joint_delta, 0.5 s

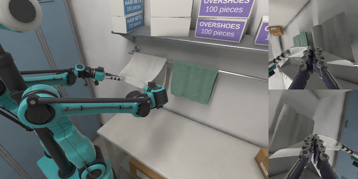R joints 28 -11 112 65 75 -84, 494 -170 382, 64 65 -41, -71 70 -1, 1. L joints 6 -18 113 64 53 -74, 493 38 382, 67 -66 -35, 70 71 0, 1. Torso joints 163. Camera -121 -573 868, 64 52 -56, 60 -80 -7

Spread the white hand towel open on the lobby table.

R526317185348534535499 L470308168341526607499
